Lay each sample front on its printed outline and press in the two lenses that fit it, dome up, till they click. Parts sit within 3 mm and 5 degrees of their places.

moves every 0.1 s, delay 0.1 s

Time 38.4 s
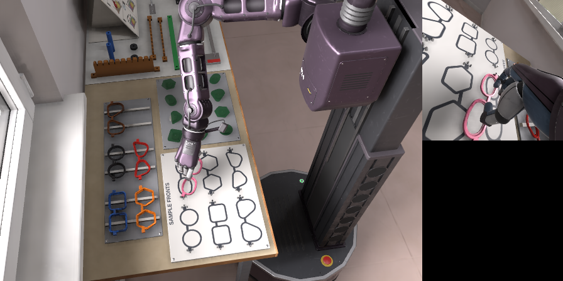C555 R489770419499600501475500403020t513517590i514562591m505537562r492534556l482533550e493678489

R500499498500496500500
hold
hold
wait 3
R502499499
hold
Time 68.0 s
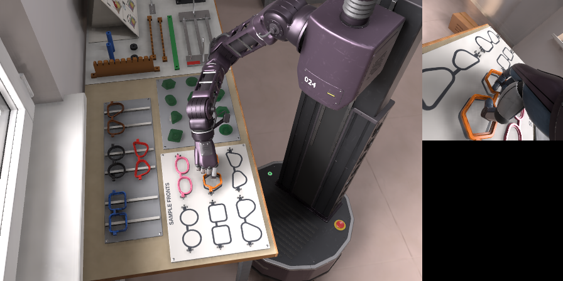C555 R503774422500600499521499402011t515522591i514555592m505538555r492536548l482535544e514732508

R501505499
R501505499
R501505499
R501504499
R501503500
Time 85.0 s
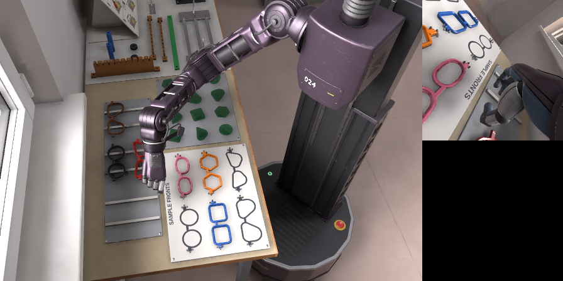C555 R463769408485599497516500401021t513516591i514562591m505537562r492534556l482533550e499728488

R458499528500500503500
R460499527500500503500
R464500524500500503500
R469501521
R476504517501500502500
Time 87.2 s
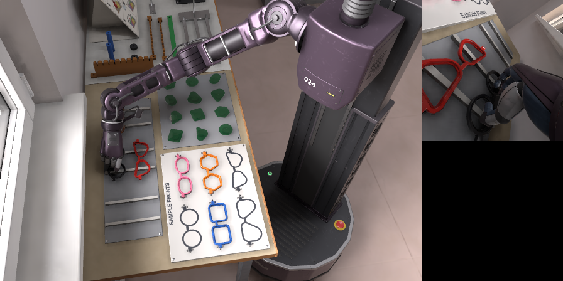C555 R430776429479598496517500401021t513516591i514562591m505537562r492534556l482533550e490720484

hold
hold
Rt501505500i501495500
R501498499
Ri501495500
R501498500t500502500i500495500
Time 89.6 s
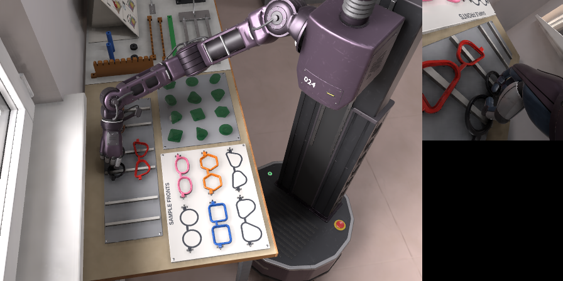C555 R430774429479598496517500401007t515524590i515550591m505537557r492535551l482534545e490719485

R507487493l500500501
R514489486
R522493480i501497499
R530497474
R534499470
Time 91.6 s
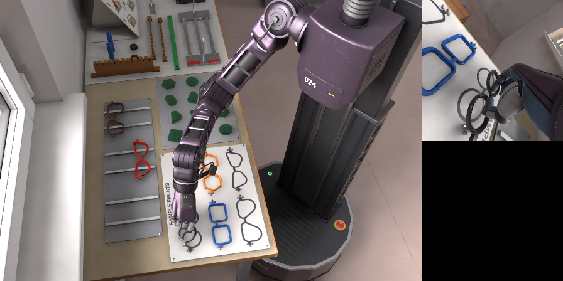C555 R486773377480598498514501401006t515525590i516551592m505537557r492535551l482534546e508737465

R508504494
hold
R502501499
Rt500502500i500498500l501500500
hold
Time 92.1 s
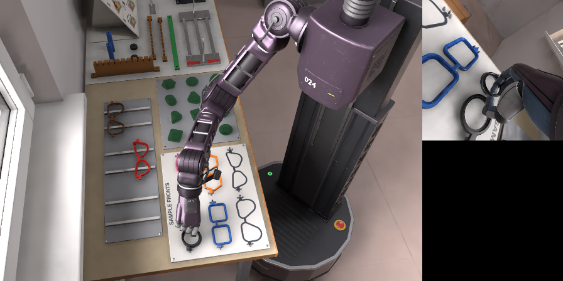C555 R488774376480598498514500401003t515526589i516548591m505537557r492535551l482534546e509737463

Rt500504501i500497501m500500505r500499505l500499504
Rt499504501i500496501l500499504
Rt499504501
Rt499504500i500497500
Rt500504500
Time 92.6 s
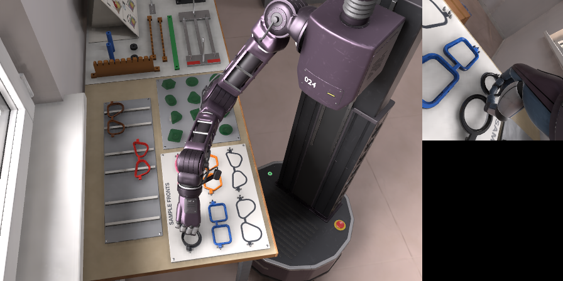C555 R488774376480598498514500401000t514531591i516544592m506537562r492534556l482533550e509737463

Rt501493500i499511500
Rt500485500i498519500
Rt499485500
Ri499509499
hold
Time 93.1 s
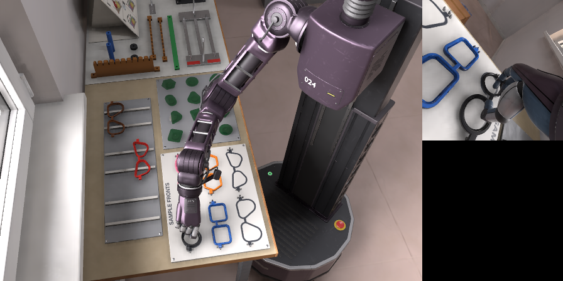C555 R488774376480598498514500401019t514518591i514562592m506537562r492534556l482533550e509737463

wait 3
R501500500500501500500
R501500501500502501500
R501501501500502501500
R502502501500503501500
R502503500500503501500
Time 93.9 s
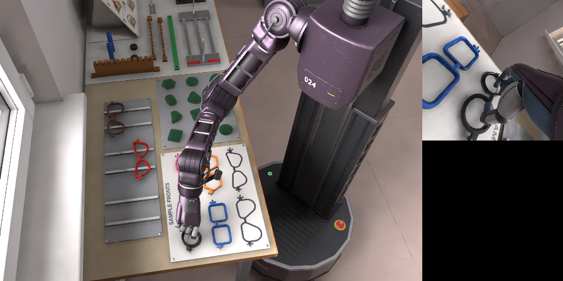C555 R488774376479598498512501401020t513517591i514562591m506537562r492534556l482533550e510738464

R502503500500503502500
R501502500500503502500
R501501501
R501501501500502501500
hold
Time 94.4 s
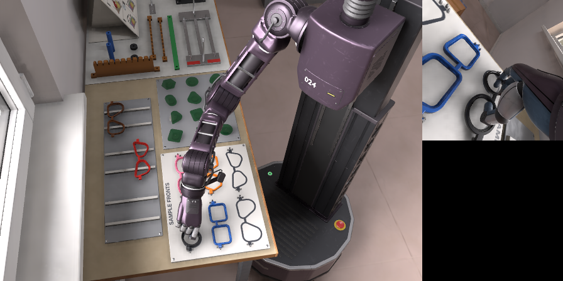C555 R488775377477597499507501400020t513517591i514562591m506537562r492534556l482533550e512739464

hold
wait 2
R500501500
hold
R501500499
hold
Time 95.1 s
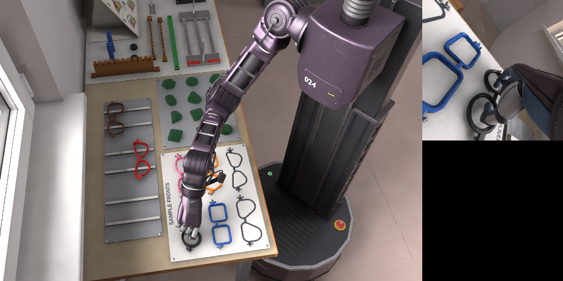C555 R488776377477597499506501400020t513517591i514562591m506537562r492534556l482533550e512739464

hold
hold
Rt501505500i500495501
hold
Ri501495500
Ri501494500
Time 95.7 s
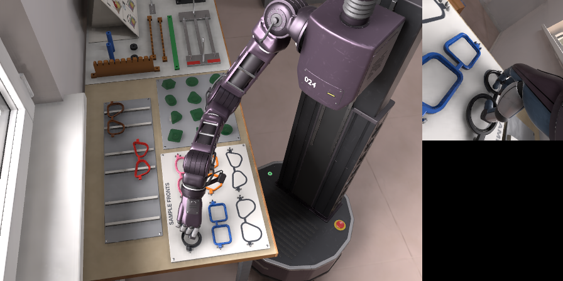C555 R488776377477597499506501400013t514521591i514557592m506537562r492534556l482533550e513739464

Rt500501500i501495500
Rt500502500i500495500
Rt500501500i500499500
Rt500501498i500497498r500500499l500500499
Rt500503498i501496498m500500497r500500497l500500498
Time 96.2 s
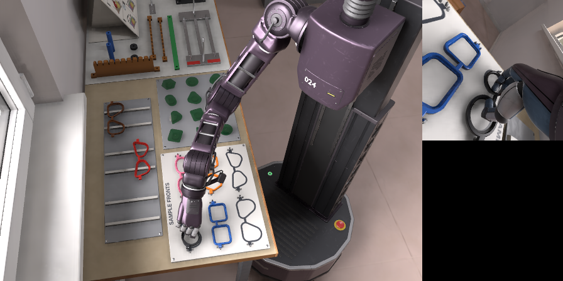C555 R488776377477597499506501400010t514522591i515553592m506537562r492534556l482533550e513739464

Ri501496498l501500498
Rt500504499i501495498r500500498l501500498
Rm500500497r500500498l501500498
Rt500504499r500500498l500500498
Ri501495498m500500497r500500498l500500498
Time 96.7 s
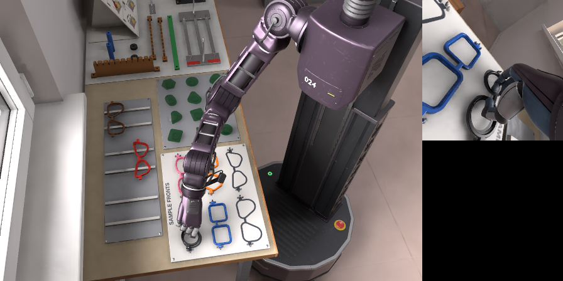C555 R488776377477597499506501400009t514524591i515552592m506537557r492534552l483533547e513739464

R501500500
Rm500500498r500501498l500501498
R501498500
R501496500
R501496500
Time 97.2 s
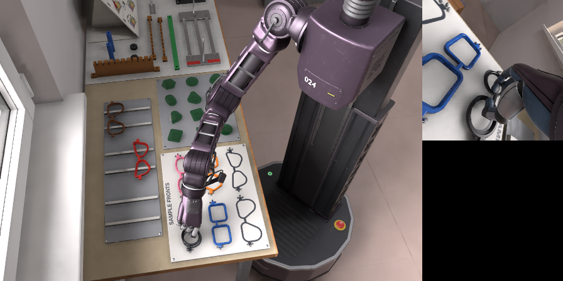C555 R489775377477597499506501400009t514524591i515552592m506537555r492535549l482534544e512739464

R501496500500500499500r500501499l500501500
R501497500500499498500
R501498500500499498500
R501499500500499497500
R500500499500498496500
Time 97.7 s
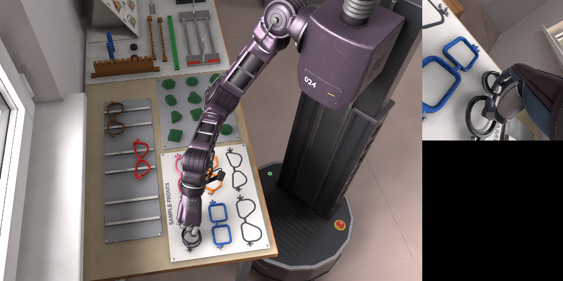C555 R489774377479598499507500400009t514524591i515552592m506537555r492535548l482535544e512739464

R500500499500497495500
R500499498500497494500
R501498498500497493500
R501499498500497494500
R501499499500498495500
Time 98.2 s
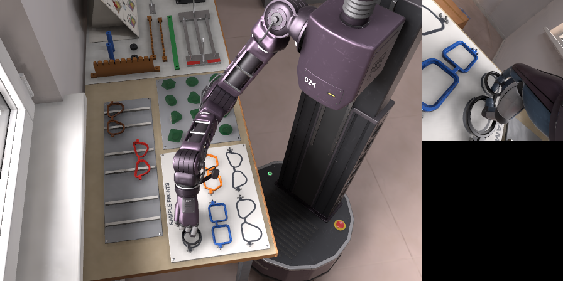C555 R489774376490600498512500401009t514524591i515552592m506537555r492535548l482535544e509737462

R501499499500498496500
R501499499500498497500
R500500499500499498500
hold
R501500499500500499500
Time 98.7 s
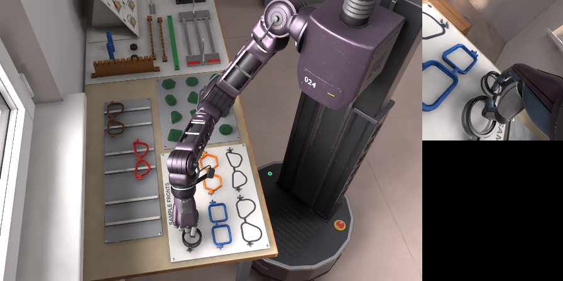C555 R489774376495600498515499401009t514524591i515552592m506537555r492535548l482535544e508736461

hold
hold
R501499500
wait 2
R501501500
R501502500500499501500
R501503500
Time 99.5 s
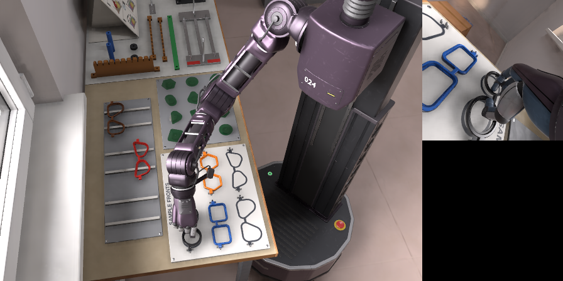C555 R489774376496600498515499401009t514524591i515552592m506537555r492535548l482535544e508736461

R501504500
R502504500
R502504500
R501503500
R501502500
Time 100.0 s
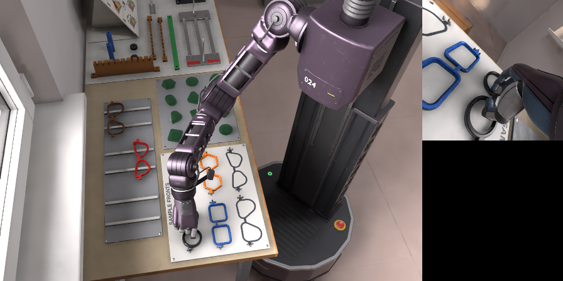C555 R489776376495600498515499401008t515524591i515552592m506537555r492535548l482535544e509736461

R501501500
hold
hold
hold
Rt500502499i500498499
Rt499500500i500499500
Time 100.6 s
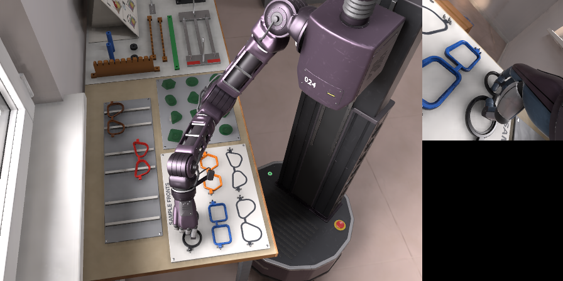C555 R489777376495600498515499401009t515524591i515552592m506537555r492535548l482535544e509736461

Rt500498500i500502500
Rt500495500i500505500
Rt499491501i499510500m500500502r500499502l500499501
Rt500495500m500500505r500499504l500499503
Rt500498499m500500505r500499505l500499504
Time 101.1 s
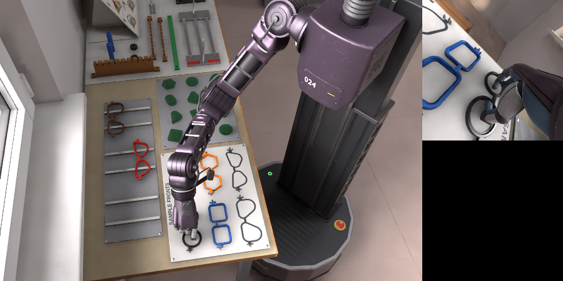C555 R489777376495600498515499401020t514516591i514561592m506537557r492535550l482534545e509736461

Rt500500499m500500505r500499504l500499504
Rr500500503
Rr500500502
Rl500500501
hold
Rm500500501
R501499500
R501493501
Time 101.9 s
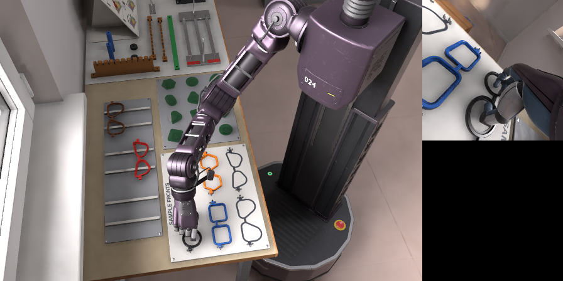C555 R489777376495600498515499401021t514516590i514562592m506537562r492534555l482533550e509736461

R499487503
R495484508
R490485515
R483488524500500499500
R477492532
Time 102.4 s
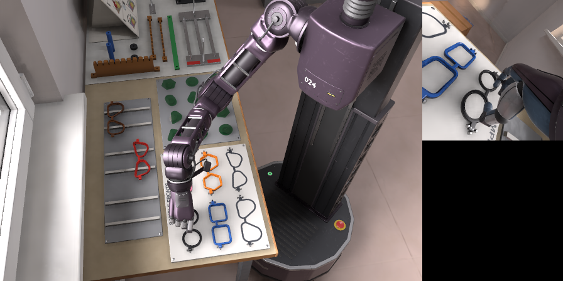C555 R486771380495600498516499401021t514516590i514562592m506537563r492534555l482533550e506735464

R474495538
R473497541
R475499540501499499500
R475500540501499498500
R475500538
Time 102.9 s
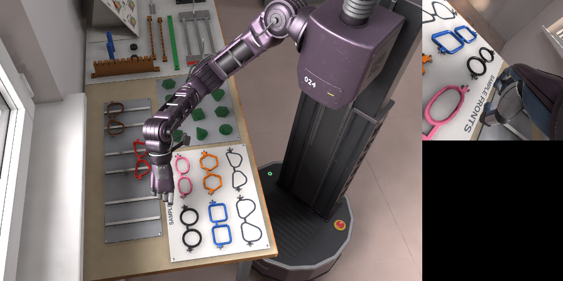C555 R470769402497600498516499401021t514516590i514562592m506537563r492534555l482533550e500731482

R474501538501500499500e488483527
R474501538501500499500e486479526
R472500539
R476501536500500499500
R480502531
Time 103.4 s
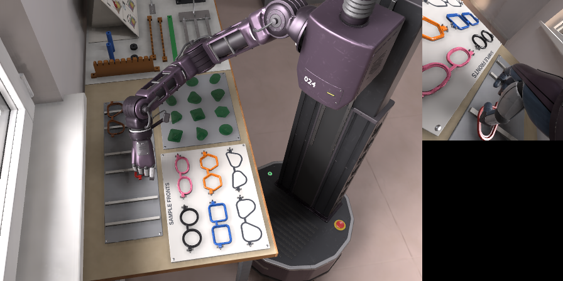C555 R456769422499600499516499401021t514516590i514562592m506537563r492534555l482533550e495722493

R484504525
R487506520
R490506515
R494504510
R497501505
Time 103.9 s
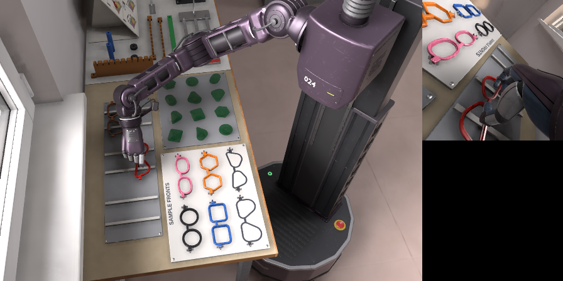C555 R449772431500600499516499401021t514516590i514562592m506537563r492534555l482533550e494720496

R500500502
hold
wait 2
R501502498
R501504498
R501506498501500500500
